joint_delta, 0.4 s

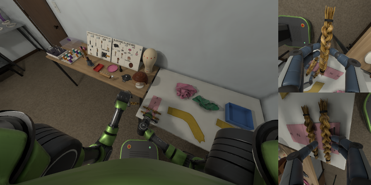R joints -53 -18 102 -70 -76 -89, 394 -86 794, 45 -20 -87, -79 36 -49, 34, tips 0 -26 145, 12 25 147, -12 25 147. L joints -19 -5 117 -12 -74 -162, 471 111 886, 0 0 -100, 100 -1 0, 23, tips 0 21 145, 12 -19 146, -12 -19 146. Torso joints 652. Base. Camera 101 2 1644, 54 2 -84, 4 -100 0

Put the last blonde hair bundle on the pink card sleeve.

R504506465423513543499t500500500i500500500m500501500 L500500500500500500485t500490497i500510496m500510496 B500500500
